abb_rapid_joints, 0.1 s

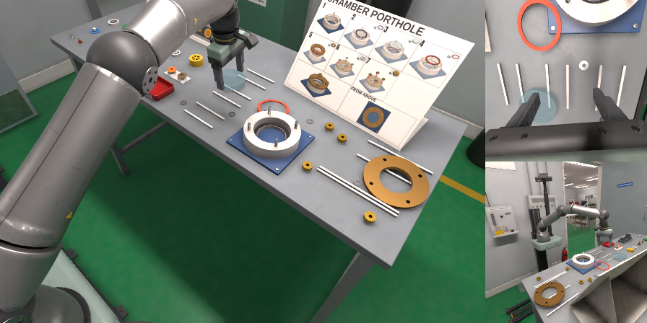R joints -10 56 15 46 -15 73 -74, 734 190 107, 12 0 -99, -99 -9 -12, 84. Torso joints 505. Base. Camera 174 -328 621, 50 41 -76, 66 -75 2
MoveAbsJ [-10.3,55.7,14.6,46.1,-15.0,73.0,-73.6], vmax, fine, tool0;
g_MoveTo 83.5;
Set_torso [504.9];
Set_base [0.0,0.0,0.0];

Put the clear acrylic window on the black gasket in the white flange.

MoveAbsJ [-11.0,56.8,16.9,44.7,-19.6,68.6,-90.5], vmax, fine, tool0;
g_MoveTo 109.0;
